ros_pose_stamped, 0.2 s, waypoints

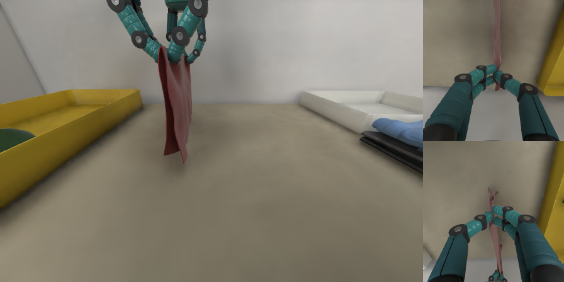R 396 55 166, 0 0 -100, 0 100 0, 0, tips 0 -9 146, 12 5 146, -12 5 147. L 620 57 162, 0 0 -100, -1 100 0, 0, tips 0 9 146, 12 -3 147, -12 -3 147. Base. Head 0 29. Camera 187 0 155, 88 0 -48, 0 -100 0
right_pose: {position: {x: 0.3957, y: 0.0548, z: 0.1661}, orientation: {x: -0.001, y: 1.000, z: 0.002, w: 0.001}}
right_gripper: {position: 0.0000}
right_thumb: {thumb_x: 0.0000, thumb_y: -0.0090, thumb_z: 0.1457}
right_index: {index_x: 0.0115, index_y: 0.0052, index_z: 0.1461}
right_middle: {middle_x: -0.0115, middle_y: 0.0048, middle_z: 0.1469}
left_pose: {position: {x: 0.6203, y: 0.0571, z: 0.1619}, orientation: {x: 0.003, y: -1.000, z: 0.001, w: 0.002}}
left_gripper: {position: 0.0000}
left_thumb: {thumb_x: 0.0000, thumb_y: 0.0090, thumb_z: 0.1459}
left_index: {index_x: 0.0115, index_y: -0.0028, index_z: 0.1472}
left_middle: {middle_x: -0.0115, middle_y: -0.0035, middle_z: 0.1470}
base: {forward: 0.0000, left: 0.0000, turn_left: 0.000}
head: {pan: 0.002, tilt: 0.500}

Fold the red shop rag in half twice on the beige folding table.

right_pose: {position: {x: 0.3954, y: 0.0543, z: 0.1656}, orientation: {x: 0.000, y: 1.000, z: 0.002, w: 0.001}}
right_thumb: {thumb_x: 0.0000, thumb_y: 0.0071, thumb_z: 0.1380}
right_index: {index_x: 0.0115, index_y: -0.0055, index_z: 0.1414}
right_middle: {middle_x: -0.0115, middle_y: -0.0081, middle_z: 0.1409}
left_pose: {position: {x: 0.6209, y: 0.0566, z: 0.1611}, orientation: {x: 0.003, y: -1.000, z: 0.001, w: 0.002}}
left_thumb: {thumb_x: 0.0000, thumb_y: -0.0078, thumb_z: 0.1379}
left_index: {index_x: 0.0115, index_y: 0.0107, index_z: 0.1412}
left_middle: {middle_x: -0.0115, middle_y: 0.0089, middle_z: 0.1410}
head: {pan: 0.002, tilt: 0.501}
